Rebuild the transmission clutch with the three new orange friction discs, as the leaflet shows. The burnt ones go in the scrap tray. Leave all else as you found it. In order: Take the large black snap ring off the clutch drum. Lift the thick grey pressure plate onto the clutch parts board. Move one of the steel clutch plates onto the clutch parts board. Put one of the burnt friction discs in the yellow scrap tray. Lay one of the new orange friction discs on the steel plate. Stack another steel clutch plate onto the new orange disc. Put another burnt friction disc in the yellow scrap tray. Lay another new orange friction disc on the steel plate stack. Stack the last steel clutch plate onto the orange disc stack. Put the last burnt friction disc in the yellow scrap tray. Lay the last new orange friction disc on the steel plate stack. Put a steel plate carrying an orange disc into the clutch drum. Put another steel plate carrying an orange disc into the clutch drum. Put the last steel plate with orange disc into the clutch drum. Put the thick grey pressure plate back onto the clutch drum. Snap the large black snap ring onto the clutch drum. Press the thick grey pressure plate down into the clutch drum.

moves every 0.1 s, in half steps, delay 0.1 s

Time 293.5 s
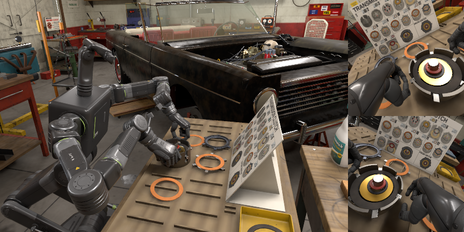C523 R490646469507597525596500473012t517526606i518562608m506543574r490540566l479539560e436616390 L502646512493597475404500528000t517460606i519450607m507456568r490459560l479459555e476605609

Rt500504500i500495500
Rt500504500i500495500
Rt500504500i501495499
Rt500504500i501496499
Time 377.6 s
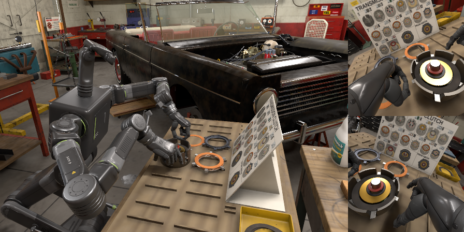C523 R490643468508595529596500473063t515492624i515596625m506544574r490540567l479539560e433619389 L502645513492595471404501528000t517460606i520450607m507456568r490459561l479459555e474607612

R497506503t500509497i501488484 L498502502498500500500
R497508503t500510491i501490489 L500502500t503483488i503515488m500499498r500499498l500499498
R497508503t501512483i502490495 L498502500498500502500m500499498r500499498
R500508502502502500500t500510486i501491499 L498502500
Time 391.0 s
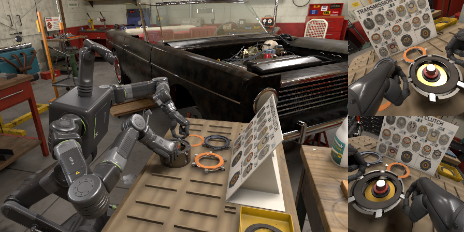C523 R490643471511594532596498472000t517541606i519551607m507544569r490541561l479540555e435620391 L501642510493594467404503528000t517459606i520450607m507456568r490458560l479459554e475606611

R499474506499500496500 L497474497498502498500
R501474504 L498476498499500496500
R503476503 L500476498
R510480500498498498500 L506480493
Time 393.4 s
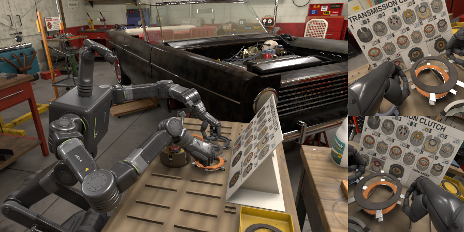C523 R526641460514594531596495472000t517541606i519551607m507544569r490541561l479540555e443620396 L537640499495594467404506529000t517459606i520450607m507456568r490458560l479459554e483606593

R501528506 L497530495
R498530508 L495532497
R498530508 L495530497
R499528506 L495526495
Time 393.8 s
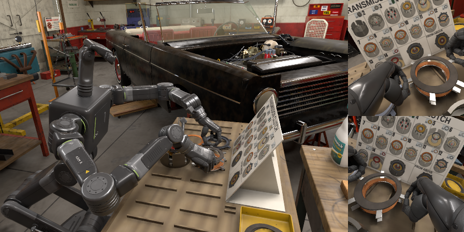C523 R526647460514594531596495472000t517541606i519551607m507544569r490541561l479540555e442622396 L537647499496594466404506529000t517459606i520450607m507456568r490458560l479459554e483609593

R497522505 L495522495e501508496
R497514505 L495514495
R497506505 L495506495
hold
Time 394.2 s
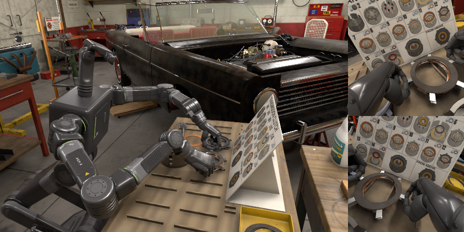C523 R526652460514594531596495472000t517541606i519551607m507544569r490541561l479540555e441625396 L537652498496594466404506529000t517459606i520450607m507456568r490458560l479459554e483612593

hold
hold
R499498506 L495498497
L495500497
R498500508 L497500497
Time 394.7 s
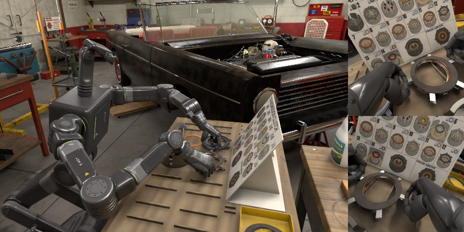C523 R526652460514594531596495472000t517541606i519551607m507544569r490541561l479540555e440625396 L537652498496594466404506529000t517459606i520450607m507456568r490458560l479459554e483612593

R498502508 L497500497
R498502508 L497502497
R499502506
hold
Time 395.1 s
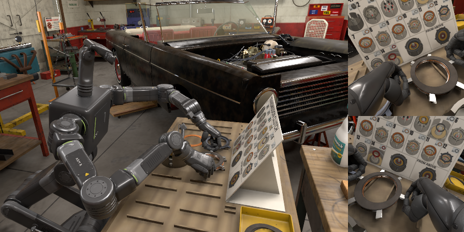C523 R526653460514594531596495472000t517541606i519551607m507544569r490541561l479540555e440625396 L537652498496594466404506529000t517459606i520450607m507456568r490458560l479459554e482612593

R501502506 L495504497
hold
R499502506
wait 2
L497504497
R499502504 L496504499
L496504501
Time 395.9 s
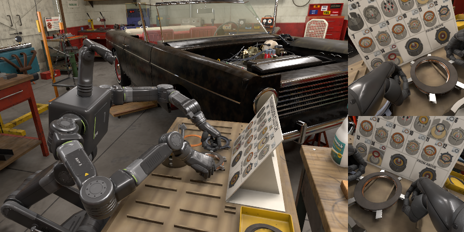C523 R526653460515594531596494472000t517541606i519551607m507544569r490541561l479540555e440626396 L537653498496594466404506529000t517459606i520450607m507456568r490458560l479459554e482612593

R498502502498500502500 L498504502502500498500
R496502499493500503500 L499502504504500499500
R497502497493500503500 L499500504507500497500
R497502495491500502500 L501500506509500498500
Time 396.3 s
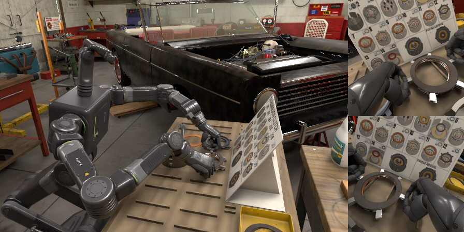C523 R526653460514594530596494472000t517541606i519551607m507544569r490541561l479540555e441625396 L537653499497594467405507529000t518459606i520450607m507456568r490458560l478459554e482612593

R495500493491500504500 L500500508509500498500t500498499
R497496495491500502500 L500500508509500498500
R497494497494500501500 L501496506507500497500
hold
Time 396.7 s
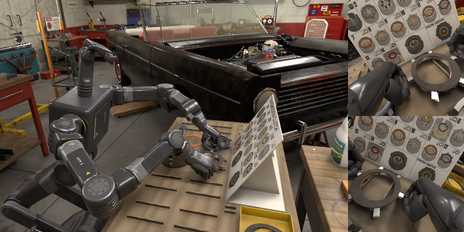C523 R526654458512596525596495472000t517541606i519551607m507544569r490541561l479540555e442624396 L538654500497596472405506529000t517459606i520450607m507456568r490458560l478459554e483611592

R498496500
L498498502
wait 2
R498492502 L498492502
R498486502 L498486502
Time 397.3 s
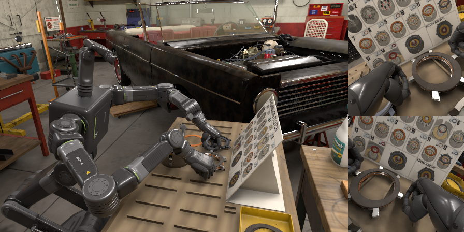C523 R526654458512597523596494473000t517541606i519551607m507544569r490541561l479540555e442624396 L538653500498597474405506529000t517459606i520450607m507456568r490458560l478459554e483611592

R498476500 L498474502
R500468502 L499466504
R503462507498498502500 L501460515
R505462515495496503500 L502460527498498502500
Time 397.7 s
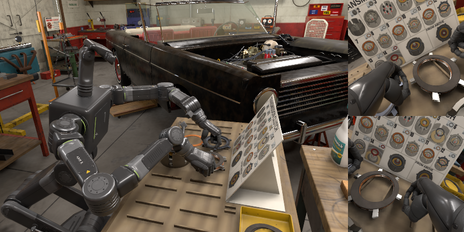C523 R526650458512596523596494473000t517541606i519551607m507544569r490541561l479540555e442623396 L538649500498597474405506530000t517459606i520450607m507456568r490458560l478459554e483609592

R510462529492494506500 L505462550497498505500e488480534
R514464538490492508500 L507464567496498507500
R517464543490492508500 L511466578496498507500
R517468543488492508500 L512470581497498505500
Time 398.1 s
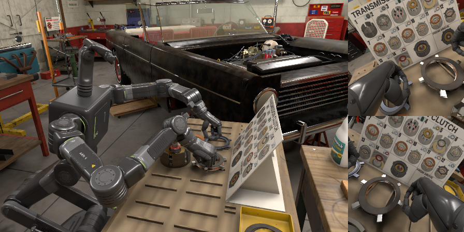C523 R528643462508598519597497477000t517541606i519551607m507544569r490541561l479540555e449618401 L539642509496596472404504528000t517459606i520450607m507456568r490458560l478459554e481605599

R514472538488494506500 L513476585499498504500
R511480533489494504500 L514478591
R506488526491496502500 L513488593502498500500e472494549
R503492523491498502500 L515492594504500501500
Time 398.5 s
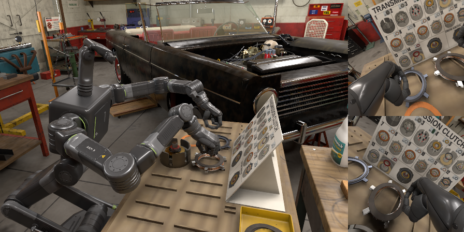C523 R531638470502599512598500482000t517541606i519551607m507544569r490541561l479540555e457613409 L542637526493596471404502527000t517459606i520450607m507456568r490458560l478459554e476605610

R503494521492498500500 L516494592504500499500
R503498521492498500500 L514496591504500499500
R504498519492498500500 L513496593504500499500
R501496521491498502500 L512494591504500499500
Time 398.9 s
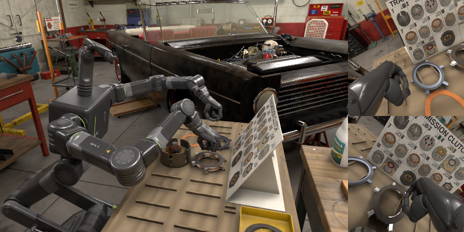C523 R532637474501600506599500483000t517541606i519551607m507544569r490541561l479540555e460611414 L545636545494596473404501527000t517459606i520450607m507456568r490458560l478459554e470605619

R502494519492498500500 L510494589504500499500
R500496518492498500500 L509496578e480496524
R501496513494500501500 L507496561502500498500
R500496508496500501500 L503496540502500498500
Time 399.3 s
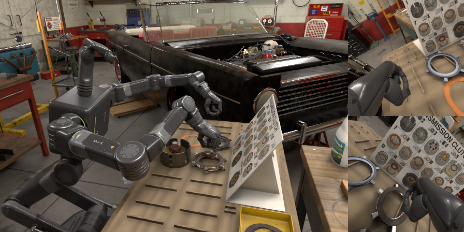C523 R532637478501600500599499484000t517541606i519551607m507544569r490541561l479540555e463609418 L548636562494597476404501527000t517459606i520450607m507456568r490458560l478459554e464605625

R500496502 L500496518
hold
hold
L498498498
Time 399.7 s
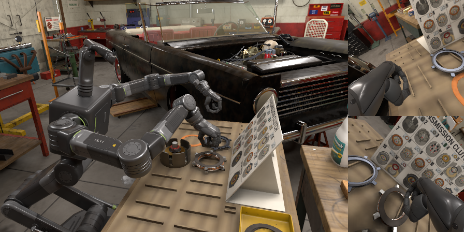C523 R533637479500600498599500484000t517541606i519551607m507544569r490541561l479540555e464609420 L549635569495597477404501527000t517459606i520450607m507456568r490458560l478459554e463605627

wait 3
R497498497 L497496495
hold
hold
R498498498
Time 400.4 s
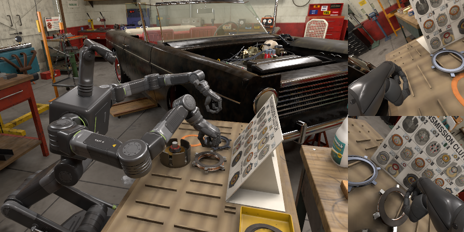C523 R533637479500600498599500485000t517541606i519551607m507544569r490541561l479540555e464609420 L549635569495597477404501527000t517459606i520450607m507456568r490458560l478459554e463605627

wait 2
Rt501500501i500502502
Rt500487512i498515509m499502513r500499505l500500501
Rt497459518i495549511m498523538r499505530l502496513
Rt497435504i501568500m497563543r497542552l499514542
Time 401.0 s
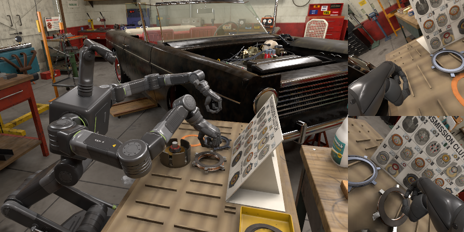C523 R533637479500600498599500485000t517538610i519555611m506543572r490541562l479540555e464609420 L549635569495597477404501527000t517459606i520450607m507456568r490458560l478459554e463605627

Rt497442491i501556491m499576525r493581539l493555545
Ri503528489r498581510l489583515
Rt501486490i503511494m500524495r502543493l493565489
Rm500513494r503513494l498530483
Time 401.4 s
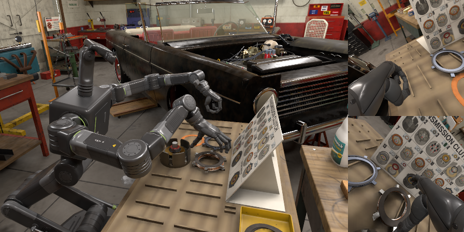C523 R533637479500600498599500485096t514468611i518626609m504620613r485621610l471606600e464609420 L549635569495597477404501527000t517459606i520450607m507456568r490458560l478459554e463605627

Rt501497497r501507496l500509491
Rt500505505i501495505m500498504r500499503l502498503
R498500498t500505505m500493507r500497503
R498502498t500505504i500493505m500495504r500495504l501496504
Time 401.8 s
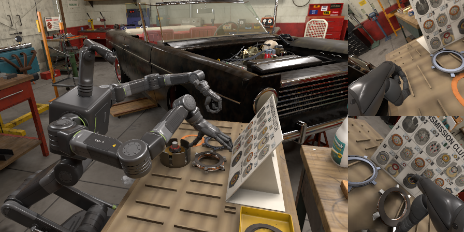C523 R533637479500600498599500485096t515467611i521627610m504627612r487627608l471619590e464609420 L549635569495597477404501527000t517459606i520450607m507456568r490458560l478459554e463605627

R497506497t500504502i500493505m500495504r500495504
R497510497
R496514499m500497502r500497502
R496518499t500502501
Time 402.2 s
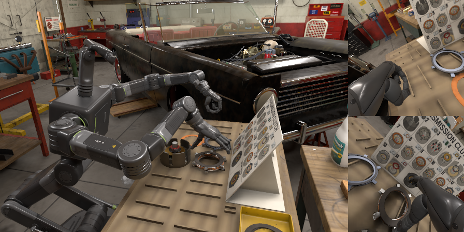C523 R533639479500600498599500484096t515472614i521619616m504620617r487621613l472617593e464610420 L549635569495597477404501527000t517459606i520450607m507456568r490458560l478459554e463605627

R496522499
R498524498t500499500
R498524498t500499500i500498501m500499501
R497520497t500501501i500500499m500500501
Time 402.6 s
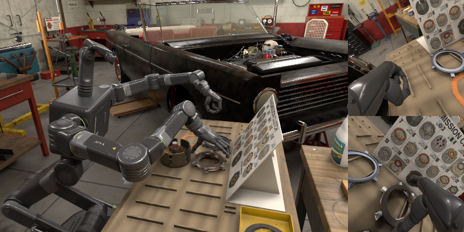C523 R533644479500600498599500485096t515473615i521619616m504619617r488620613l472617593e464612419 L549635569495597477404501527000t517459606i520450607m507456568r490458560l478459554e463605627

R494518499i500501500m500501500
R496516499m500500499
R496514499
R498512500i500499500
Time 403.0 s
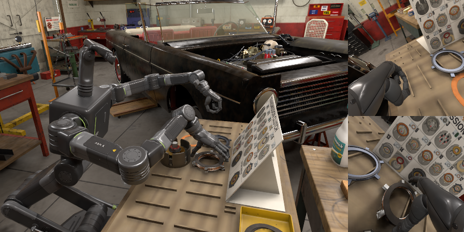C523 R532648479500600498599500484096t515475616i521619616m504619617r488620613l472617593e463614419 L549635569495597477404501527000t517459606i520450607m507456568r490458560l478459554e463605627

R496510499
hold
hold
R498498500
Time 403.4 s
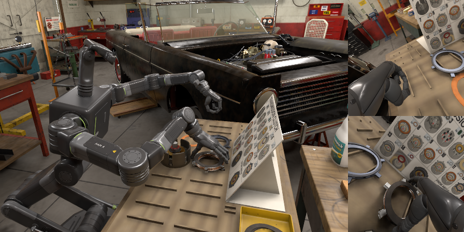C523 R532650479500600498599500485096t515475616i521618616m504619617r488620613l472617593e463615419 L549635569495597477404501527000t517459606i520450607m507456568r490458560l478459554e463605627

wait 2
Rt500505503i500495504m500496504r500495504l500495504
Rt500511506i500489507m500490507r500489507l500490508
Rt500505503i500498501m500500499r500494504l500495504
Rt500502501i500500499m500501498r500497502l500497502
Rm500502498
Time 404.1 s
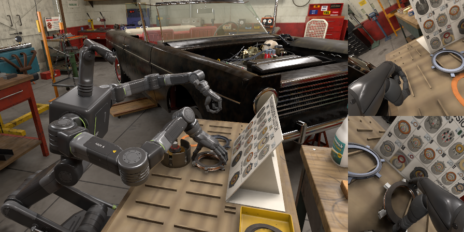C523 R532650479500600498599500485096t515480619i521614620m504614621r488612619l472609599e463615419 L549635569495597477404501527000t517459606i520450607m507456568r490458560l478459554e463605627

Rt500503500i500497501m500499501r500498501l500498501
Rt500503501i500496502m500498502r500497501l500498502
R498498498
hold
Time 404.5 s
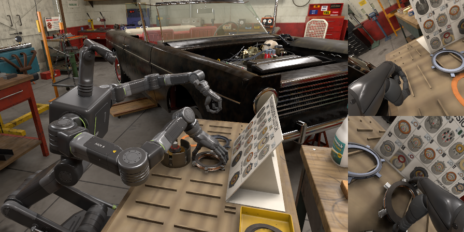C523 R532650479500600498599500485096t515481619i521614619m504615620r488610620l472608600e463615419 L549635569495597477404501527000t517459606i520450607m507456568r490458560l478459554e463605627

Rt501504501m500499500r500499501
Rm500499500
hold
hold
Rt499502501
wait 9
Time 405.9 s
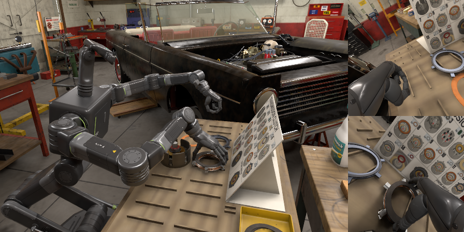C523 R532650479500600498599500484096t515483620i521613620m504614620r488609621l472607601e463615419 L549635569495597477404501527000t517459606i520450607m507456568r490458560l478459554e463605627

R498496498
R498492498
R498490498
R498488500
R498488500
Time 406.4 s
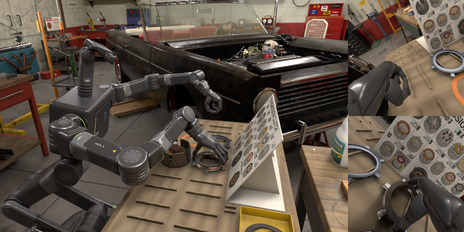C523 R532649479500600498599500484096t515483620i521613620m504614620r488609621l472607601e463615419 L549636569495597477404501527000t517459606i520450607m507456568r490458560l478459554e463605627

hold
R496492499
Rt501501500m500498501
hold
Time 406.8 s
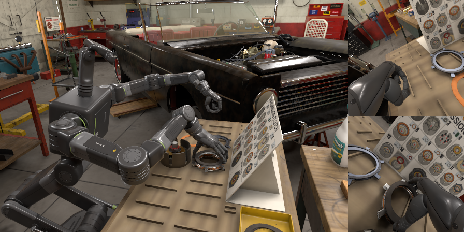C523 R532648479500600498599500485096t515483620i521613620m504614620r488609621l472607601e463614419 L549635569495597477404501527000t517459606i520450607m507456568r490458560l478459554e463605627

hold
R497498495
R498498491
R495496487
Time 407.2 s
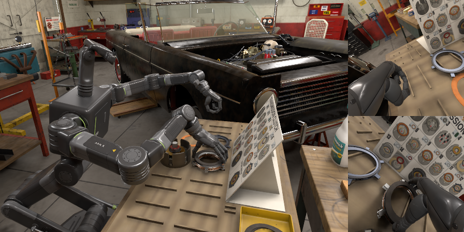C523 R532647479500600498599500484096t516483620i521613620m504614621r488609621l472607601e463614419 L549635569495597477404501527000t517459606i520450607m507456568r490458560l478459554e463605627

R494496482
R493494476t499501500m500499500
R495494470502500498500
R492494465
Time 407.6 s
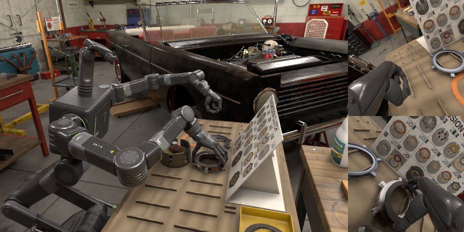C523 R531647476500600498599500485096t516483620i521613620m504614621r488609621l472607601e461614416 L549635569495597477404501527000t517459606i520450607m507456568r490458560l478459554e463605627

R489498458
R490496453502502500500
R489496448502504500500e476508470
R486494444500506498500
